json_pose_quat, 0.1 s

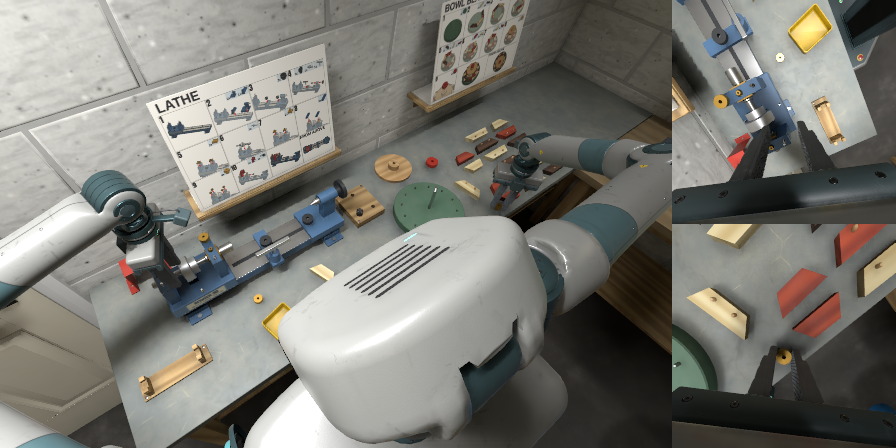R 329 -786 19, 0 1 -100, -77 -64 0, 24. L 539 169 235, 1 0 -100, -95 32 -1, 45. Base. Camera 49 83 926, 47 -34 -82, -57 -82 1
{"right": {"position": [0.329, -0.786, 0.019], "rotation": [0.003, -0.907, 0.422, 0.000], "gripper": 0.024}, "left": {"position": [0.539, 0.169, 0.235], "rotation": [0.003, -0.582, 0.813, -0.002], "gripper": 0.045}, "base": [0.000, 0.000, 0.000]}

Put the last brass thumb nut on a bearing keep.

{"right": {"gripper": 0.000}, "left": {"position": [0.523, 0.155, 0.233], "rotation": [0.000, -0.664, 0.748, 0.002], "gripper": 0.039}}
